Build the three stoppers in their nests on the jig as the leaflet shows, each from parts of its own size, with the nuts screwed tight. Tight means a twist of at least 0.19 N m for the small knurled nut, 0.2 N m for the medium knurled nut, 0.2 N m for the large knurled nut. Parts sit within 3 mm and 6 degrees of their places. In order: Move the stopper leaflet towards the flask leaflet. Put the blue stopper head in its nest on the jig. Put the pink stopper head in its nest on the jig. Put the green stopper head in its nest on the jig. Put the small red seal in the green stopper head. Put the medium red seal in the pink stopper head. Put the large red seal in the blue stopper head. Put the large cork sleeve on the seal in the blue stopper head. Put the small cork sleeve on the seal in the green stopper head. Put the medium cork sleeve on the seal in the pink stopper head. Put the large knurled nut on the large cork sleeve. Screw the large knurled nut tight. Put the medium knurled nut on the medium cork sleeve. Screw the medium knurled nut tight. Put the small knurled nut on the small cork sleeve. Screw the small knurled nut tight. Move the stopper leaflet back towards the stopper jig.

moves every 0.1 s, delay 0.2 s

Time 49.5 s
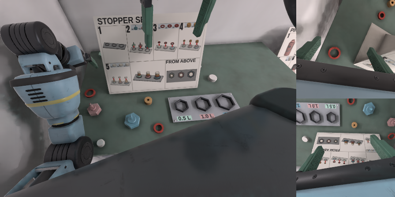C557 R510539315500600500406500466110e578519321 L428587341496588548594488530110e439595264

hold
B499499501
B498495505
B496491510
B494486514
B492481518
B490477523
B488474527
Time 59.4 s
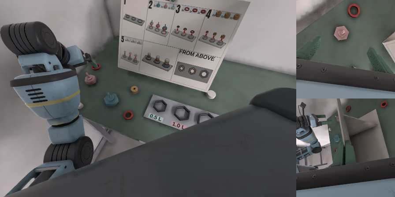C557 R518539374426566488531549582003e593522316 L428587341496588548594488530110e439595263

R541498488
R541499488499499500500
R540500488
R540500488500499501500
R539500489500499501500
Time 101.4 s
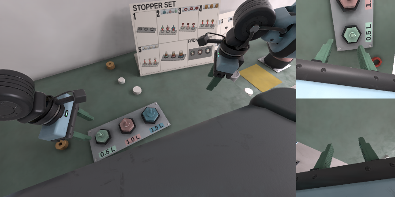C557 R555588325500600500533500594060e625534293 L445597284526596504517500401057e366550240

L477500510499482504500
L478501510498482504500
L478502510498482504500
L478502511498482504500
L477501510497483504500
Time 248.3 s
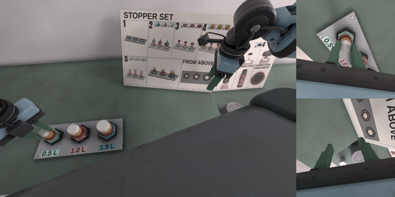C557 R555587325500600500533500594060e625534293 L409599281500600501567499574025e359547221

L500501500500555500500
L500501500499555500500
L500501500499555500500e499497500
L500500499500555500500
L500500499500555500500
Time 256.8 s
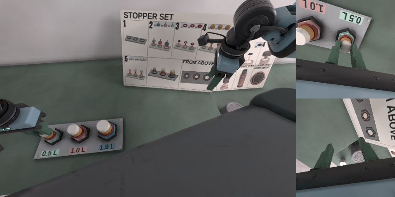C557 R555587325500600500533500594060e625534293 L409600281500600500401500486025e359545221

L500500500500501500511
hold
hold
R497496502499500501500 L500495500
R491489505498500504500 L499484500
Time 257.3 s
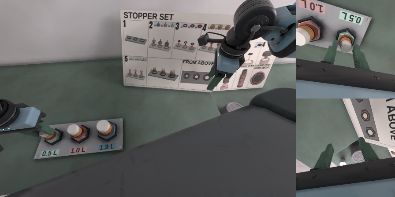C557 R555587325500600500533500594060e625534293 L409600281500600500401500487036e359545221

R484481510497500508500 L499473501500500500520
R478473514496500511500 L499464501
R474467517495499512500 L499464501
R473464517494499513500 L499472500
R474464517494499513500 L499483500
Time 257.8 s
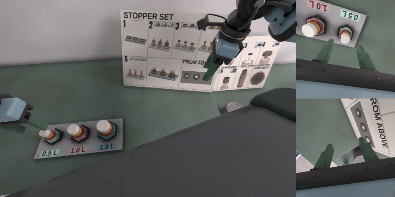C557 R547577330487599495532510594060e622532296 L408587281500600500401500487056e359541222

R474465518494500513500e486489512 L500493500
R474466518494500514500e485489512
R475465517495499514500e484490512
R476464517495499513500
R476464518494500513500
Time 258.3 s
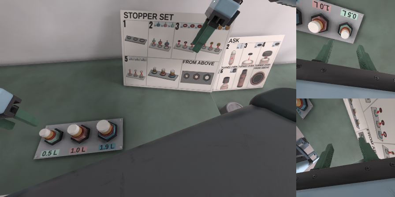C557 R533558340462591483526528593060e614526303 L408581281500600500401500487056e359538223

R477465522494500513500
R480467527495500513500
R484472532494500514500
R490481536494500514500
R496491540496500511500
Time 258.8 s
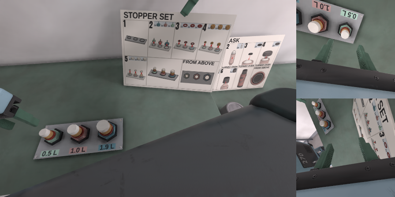C557 R521538352442577474516543589060e602522311 L408580281500600500401500487056e359538223

R500497542498500506500
R502500536499500502500
R502502525
R502502515
hold
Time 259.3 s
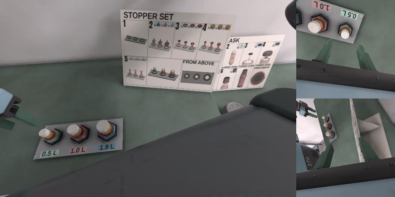C557 R520534373432566469509550586060e584522320 L408581281500600500401500487056e359538222

hold
hold
hold
R500508500
R500516499
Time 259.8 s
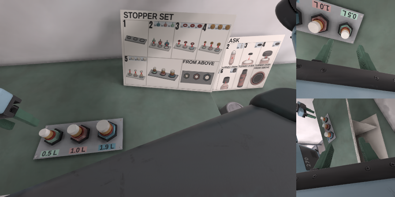C557 R520535375432566469510550586060e579521321 L408581281500600500401500487056e359538222

R501523499e514509498
R500525498501500501476
R496525497
R491523496
R490517495
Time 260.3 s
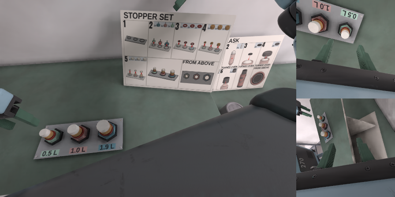C556 R520545374432566470509549587043e584526321 L408581281500600500401500487056e359538223

R492511496
R496506498
hold
hold
R500500500500500500464
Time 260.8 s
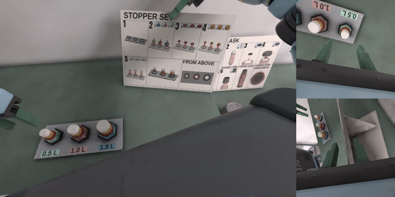C557 R516552373432566470509549587036e586530321 L408581281500600500401500487056e359538223

hold
hold
hold
hold
hold
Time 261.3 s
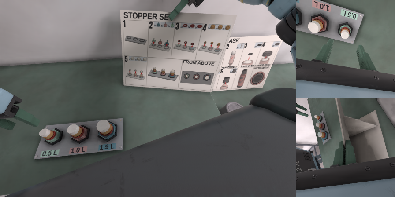C557 R516552373431566470509549587003e587530321 L408581281500600500401500487056e359538222

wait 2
R500490500
R500479500
R495468499500501500500
R488466497499503500500
R477475496499504501500
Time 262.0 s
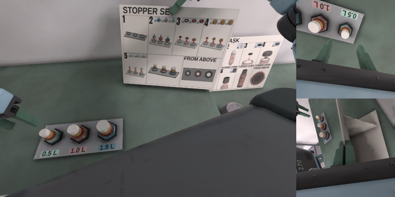C557 R516547373432567470510549587003e586528321 L408581281500600500401500487056e359538222

R470489496500505501500
R472498496500505500500
R480499497
R490499498499501500500
hold
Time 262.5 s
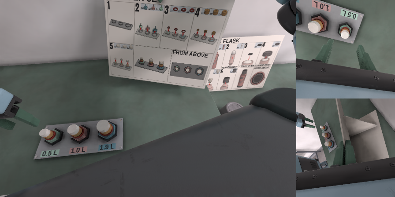C557 R503538371429566476517549586003e582524321 L408581281500600500401500487056e359538222

hold
hold
hold
B501503504
B501509512
B502515521
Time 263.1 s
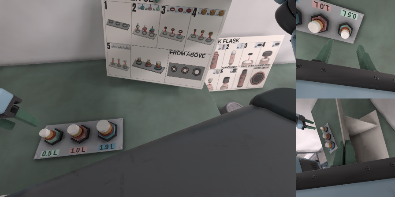C557 R502538371429566476517549586003e581524321 L408581281500600500401500487056e359538223

B503521529
B503526535
B503530540
B504532545
B504534547
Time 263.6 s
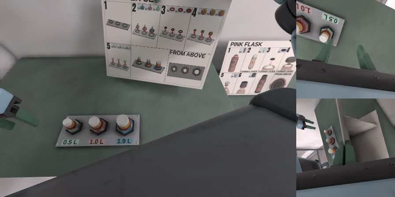C557 R502538371429566476517549586003e584524320 L408581281500600500401500487056e361538225

B504535548
B504535548
B504533546
B503530541
B503526536
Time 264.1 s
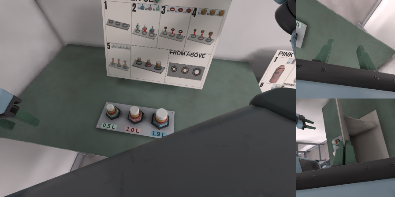C557 R502538371429566476517549586003e585524320 L408581281500600500401500487056e361538225

B503521530
B502516523
B501511515
hold
hold
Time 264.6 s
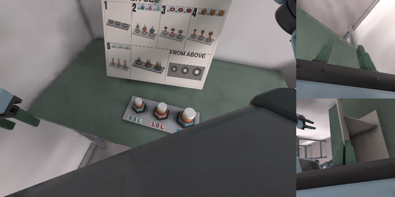C557 R502538371429566476517549586003e582524321 L408581281501600500401501487056e360538223

hold
R501500500
hold
hold
hold
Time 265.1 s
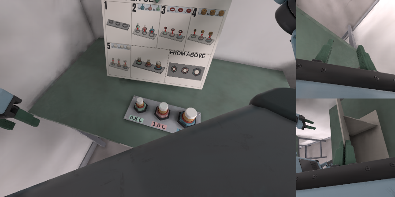C557 R502538371429566476517549586003e581524321 L408581281500600500401500487056e359538222

hold
R490501503499501500500
R479503507499503500500
R472506509499504500500
R471507510500504500500
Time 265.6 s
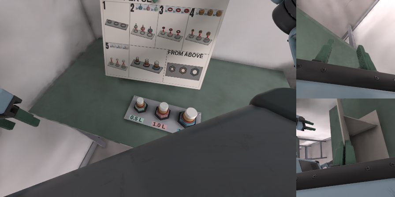C557 R498539372429566477518549585003e579524322 L408581281500600500401500487056e359538223

R469507509500504500500
R468509509499505500500
R471514509499504500500
R477519507499503499500
R487518504
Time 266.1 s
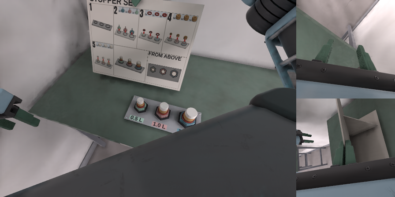C557 R482544377427566482525549583003e566525324 L408581281500600500401500487056e359538223

R495515501
R500511500
R501507499
R500503499
hold
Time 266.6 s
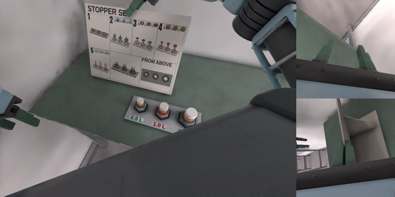C557 R477552379427567484527549583003e560529325 L408581281500600500401500487056e359538222

hold
R500501499500500499540
R500501499500500499540
R501501500500500500540
R501500500500500500537
R500500500
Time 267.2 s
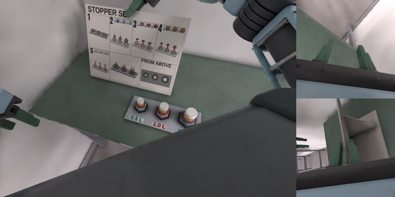C557 R477553378427566484527550583022e561529325 L408581281500600500401500487056e359538223

hold
hold
hold
R502494501
R506484501
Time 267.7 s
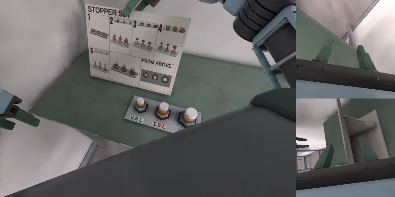C557 R477553378427566484527550583059e561529325 L408581281500600500401500487056e359538223

R510472501
R514461499
R515464491
R516479478
R517492469e544495494
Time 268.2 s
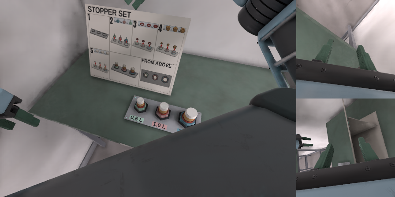C557 R481541379427566484527550583059e562524324 L408581281500600500401500487056e359538222

R519497462e549497490
R520500455e550500487
R518500453
R516499456
R512499465
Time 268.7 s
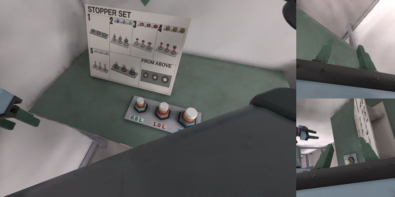C557 R490536361427567484527549583059e585521320 L408581281500600500401500487056e359539222

R508500475
R503500486
hold
hold
hold
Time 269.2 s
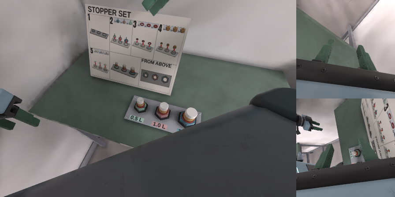C556 R496535344427566484527549583059e598522314 L408581281500600500401500487056e359538223

hold
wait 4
R501500500
hold
R500500500
hold
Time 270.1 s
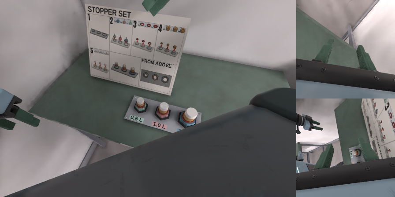C557 R496535344427566484527550583059e598522314 L408581281500600500401500487056e359538223

hold
hold
hold
hold
hold
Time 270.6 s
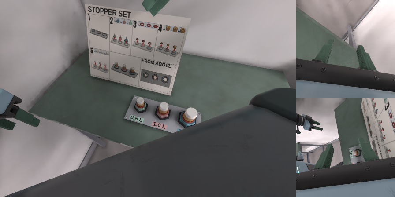C557 R496535344427566484527550583059e598522314 L408581281500600500401500487056e359538223

done
